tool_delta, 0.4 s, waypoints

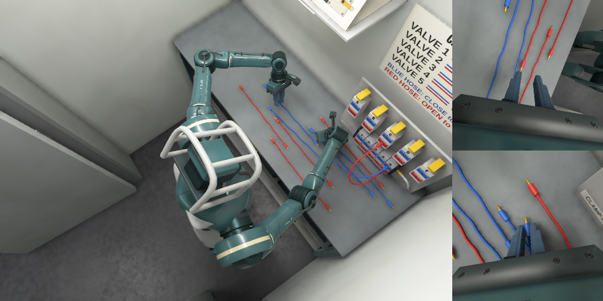R 288 1362 556, -8 90 42, 98 -1 20, 11. L 87 1256 680, 1 91 -40, -71 -27 -65, 24. Base. Camera 1393, -12 93 34, 99 12 0

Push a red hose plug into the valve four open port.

R482457379474520536489 L626522578510514513500 B500500500
